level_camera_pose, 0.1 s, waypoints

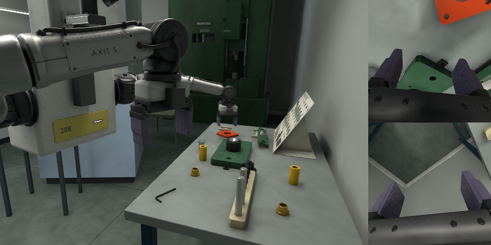R -39 150 484, 0 100 0, 75 0 66, 94. L 242 367 1368, -1 100 0, 100 1 9, 81. Base. Camera 1288, 0 26 97, 100 -1 0
R490538371500600500575500566094 L560592592499600500600501509081 B500500500

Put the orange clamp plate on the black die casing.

L560602612500600500586501552081
